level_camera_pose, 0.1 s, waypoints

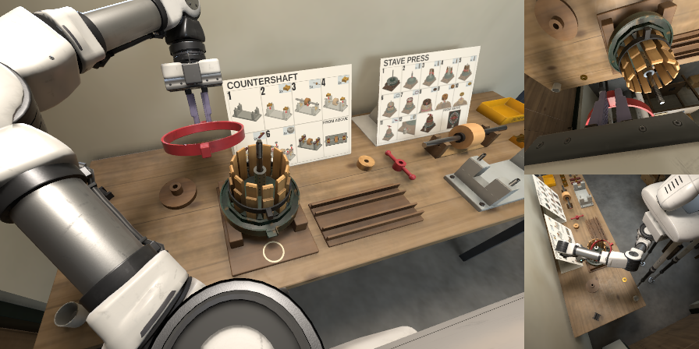R -129 298 403, 13 84 -52, 96 1 26, 14. Base. Camera 1418, 0 76 65, 100 0 0
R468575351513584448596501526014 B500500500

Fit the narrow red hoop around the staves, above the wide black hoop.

R487575356513586451596500526000
